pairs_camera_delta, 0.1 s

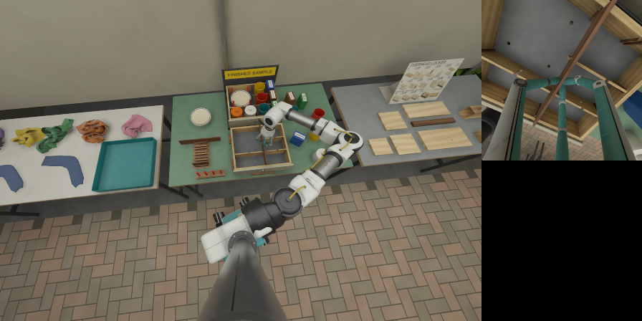R 156 -116 1100, -4 37 93, 99 -9 8, 1, tips 0 -9 198, 4 4 197, -4 5 197. Base. Camera 1081, 0 -36 -93

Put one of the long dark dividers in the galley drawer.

position x=+1 y=+0 z=+5 grip=+7 thumb thumb_x=+0 thumb_y=+15 thumb_z=-6 index index_x=-15 index_y=-11 index_z=-8 middle middle_x=+16 middle_y=-12 middle_z=-8 | base forward=+0 left=+0 turn_left=+0.0
